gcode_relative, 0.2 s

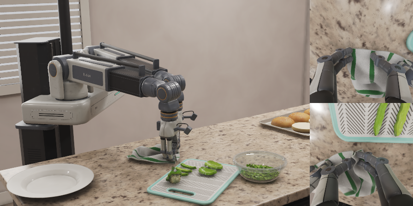R 533 -447 935, -1 6 -100, -21 -98 -6, 0, tips 0 -20 143, 12 -3 144, -12 -4 144. L 528 -323 932, 1 1 -100, 26 -96 0, 41, tips 0 30 145, 12 -29 146, -12 -28 146. Camera 858 -1912 1503, -24 94 -24, 97 24 -3

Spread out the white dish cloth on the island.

T1 G91 G1 X4.3 Y13.5 Z2.9 A4.2 B0.1 C0.0 S0.0
T2 G91 G1 X4.9 Y7.0 Z-0.1 A0.0 B0.0 C0.0 S41.9
